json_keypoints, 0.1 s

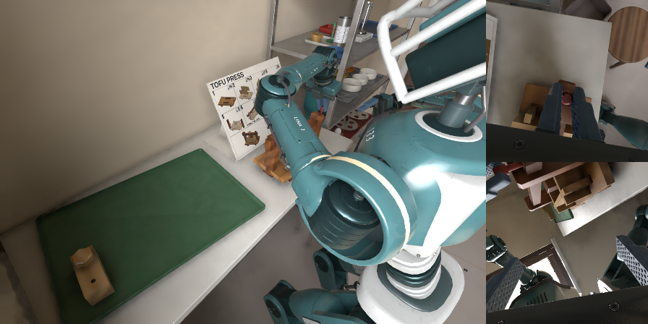R 307 -315 976, 15 94 -32, -20 -29 -94, 110. L 436 -240 1005, 4 -37 -93, -99 -11 0, 12. Base. Camera -54 525 1448, 59 -48 -64, -61 -79 3
{"right": {"points": [288.9, -427.5, 1013.7, 319.6, -296.6, 1036.7, 294.0, -333.7, 914.8]}, "left": {"points": [430.7, -195.8, 1116.1, 419.7, -242.1, 1004.8, 451.8, -238.6, 1004.9]}, "base": [0.0, 0.0, 0.000]}

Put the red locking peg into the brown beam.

{"left": {"points": [430.7, -195.8, 1108.5, 425.8, -241.4, 997.2, 445.7, -239.2, 997.2]}, "base": [-0.2, 0.1, 0.000]}
